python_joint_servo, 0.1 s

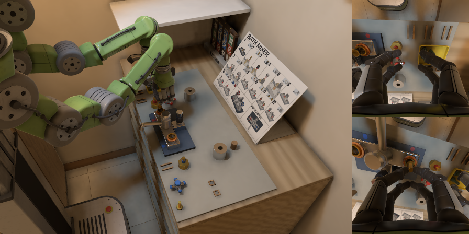R joints -38 28 24 54 129 136 62, 504 134 127, 0 0 -100, -26 97 0, 5, tips 19 -9 147, 18 12 147, -18 4 146, -18 -6 146. L joints 11 -20 80 43 47 -130 -53, 487 275 125, 0 0 -100, 0 100 0, 37, tips 19 26 147, 18 -26 146, -18 -26 147, -18 26 147. Torso joints 846. Base. Camera 280 -682 896, 22 66 -72, 95 -32 0
right.servo_j([-0.665, 0.485, 0.426, 0.945, 2.254, 2.366, 1.087])
right.gripper.move(0.005)
right.move_thumb(0.019, -0.009, 0.147)
right.move_index(0.018, 0.012, 0.147)
right.move_middle(-0.018, 0.004, 0.146)
right.move_ring(-0.018, -0.006, 0.146)
left.servo_j([0.187, -0.345, 1.399, 0.753, 0.825, -2.274, -0.931])
left.gripper.move(0.037)
left.move_thumb(0.019, 0.026, 0.147)
left.move_index(0.018, -0.026, 0.146)
left.move_middle(-0.018, -0.026, 0.147)
left.move_ring(-0.018, 0.026, 0.147)
torso.move(0.846)
base.move(0.000, 0.000, 0.000)

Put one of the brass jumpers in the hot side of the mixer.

right.servo_j([-0.664, 0.487, 0.414, 0.949, 2.268, 2.347, 1.100])
right.gripper.move(0.000)
right.move_thumb(0.019, -0.002, 0.144)
right.move_index(0.018, 0.000, 0.142)
right.move_middle(-0.018, -0.004, 0.142)
right.move_ring(-0.018, 0.002, 0.142)
left.servo_j([0.188, -0.344, 1.398, 0.753, 0.825, -2.274, -0.932])
left.move_thumb(0.019, 0.027, 0.146)
left.move_middle(-0.018, -0.027, 0.146)
left.move_ring(-0.018, 0.026, 0.146)
